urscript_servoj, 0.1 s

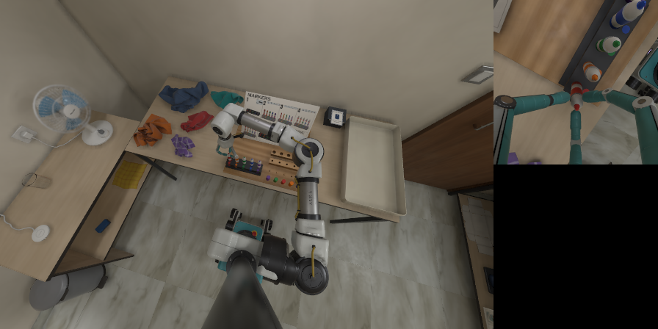R joints 104 -7 -96 72 -80 86 76, 468 232 131, 0 1 -100, -100 -4 0, 20, tips 0 -16 198, 14 9 198, -15 9 198. Torso joints 279. Base. Camera 116 15 998, 34 11 -93, 29 -96 0
servoj([1.8177, -0.1209, -1.6697, 1.2541, -1.3982, 1.5012, 1.3271])
rq_move(225)
set_thumb([0.000, -0.016, 0.198])
set_index([0.014, 0.009, 0.198])
set_middle([-0.015, 0.009, 0.198])
set_torso([0.279])
set_base([0.000, 0.000, 0.0000])

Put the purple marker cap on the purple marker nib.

servoj([1.8694, -0.0848, -1.6308, 1.2852, -1.3613, 1.5492, 1.3334])
rq_move(211)
set_thumb([0.000, -0.022, 0.199])
set_index([0.019, 0.011, 0.199])
set_middle([-0.018, 0.010, 0.199])
set_base([0.000, 0.000, 0.0001])
